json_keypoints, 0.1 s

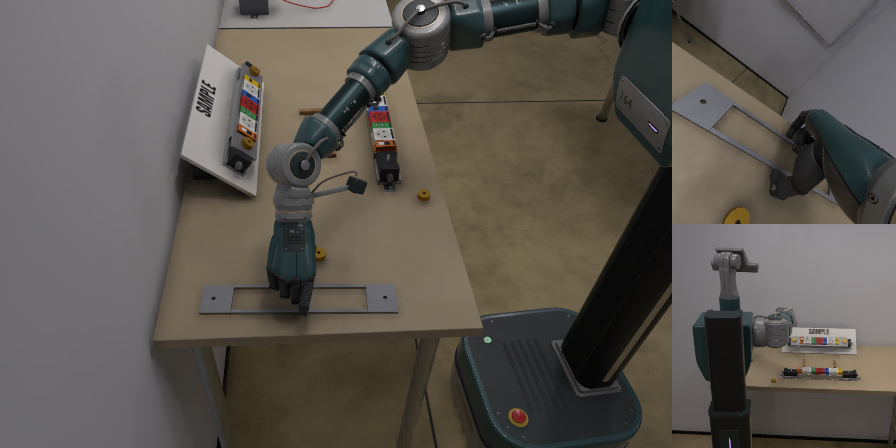R 631 77 11, 0 1 -100, 12 99 1, 36, tips 16 11 115, 15 81 113, 6 44 74, -10 40 66, -21 39 59. Base. Camera 670 647 744, -11 -70 -70, -99 14 2
{"arm": {"points": [630.7, 75.7, 131.4, 627.1, 48.6, 11.2, 634.0, 104.5, 11.6], "thumb": [15.6, 11.2, 114.7], "index": [14.8, 81.2, 113.0], "middle": [5.7, 43.8, 74.1], "ring": [-10.3, 40.0, 65.8], "little": [-21.0, 39.3, 59.3]}, "base": [0.0, 0.0, 0.000]}

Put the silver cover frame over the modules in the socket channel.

{"arm": {"points": [630.8, 75.7, 131.5, 627.2, 48.6, 11.3, 634.1, 104.5, 11.7], "thumb": [15.4, 11.3, 112.3], "index": [15.3, 81.7, 113.0], "middle": [6.5, 43.8, 74.2], "ring": [-10.3, 39.7, 65.8], "little": [-21.4, 39.3, 60.0]}, "base": [0.0, 0.1, 0.000]}
